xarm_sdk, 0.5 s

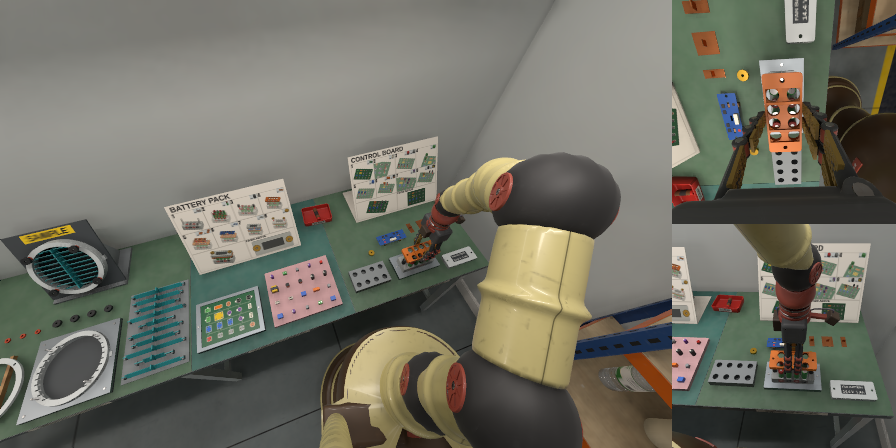R 463 -158 125, 0 0 -100, -96 -27 0, 57. Base. Camera 47 186 941, 56 -3 -83, -5 -100 0
arm.set_servo_cartesian([462.8, -158.0, 125.3, -180.0, 0.0, -74.5])
arm.set_gripper_position(366)
base.move(0.0, 0.0, 0.0)

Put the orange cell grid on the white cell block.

arm.set_servo_cartesian([462.5, -157.6, 109.9, -180.0, 0.1, -74.5])
arm.set_gripper_position(307)
base.move(0.1, 0.1, 0.0)
